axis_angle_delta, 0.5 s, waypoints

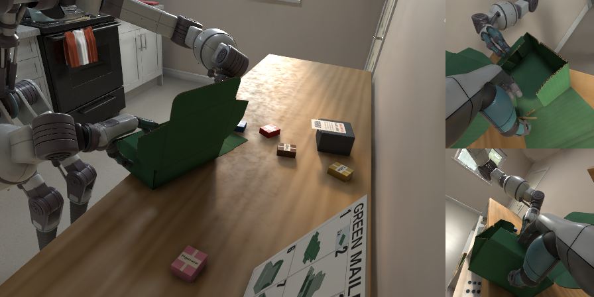R 620 -162 936, 18 48 -86, 29 81 52, 71, tips 21 13 153, 30 103 154, 6 105 155. L 737 44 907, 20 -11 -97, 35 94 -4, 62, tips 22 -17 153, 29 -97 154, 6 -103 154. Base. Camera 1086 -780 1416, -29 80 -52, 92 38 7

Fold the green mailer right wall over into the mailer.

right position: -0.1 0.0 -0.3; rotation: -0.62 0.74 0.28 0.6; gripper: 6.8; thumb: 0.0 0.0 0.0; index: 0.0 0.0 0.0; middle: 0.0 -0.6 0.0
left position: -0.1 -0.5 -0.1; gripper: 4.7; thumb: 0.0 -0.6 0.0; index: 0.1 1.0 0.0; middle: 0.0 1.0 0.0
base: 0.0 0.0 0.0
